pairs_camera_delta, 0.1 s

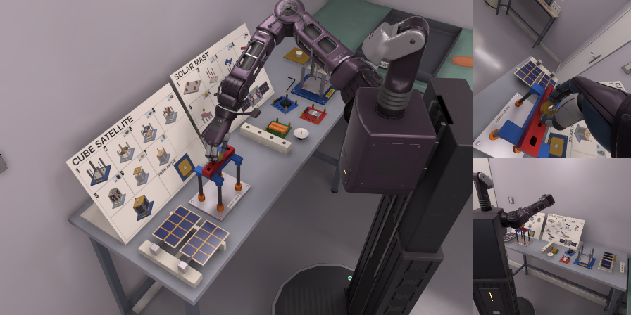R -52 -8 1286, 0 70 72, -59 57 -56, 22, tips 14 22 104, 20 56 106, 5 57 106, -9 34 53, -18 33 48. Base. Camera 1099, 0 -70 -71

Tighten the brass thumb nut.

position x=+0 y=+0 z=+0 rotation rx=+0.0 ry=+0.3 rz=+0.4 grip=-15 thumb thumb_x=-1 thumb_y=+11 thumb_z=-3 index index_x=-1 index_y=-6 index_z=-1 middle middle_x=+0 middle_y=-6 middle_z=-2 ring ring_x=+0 ring_y=+0 ring_z=-2 little little_x=+1 little_y=+0 little_z=-2 | base forward=+0 left=+0 turn_left=+0.0
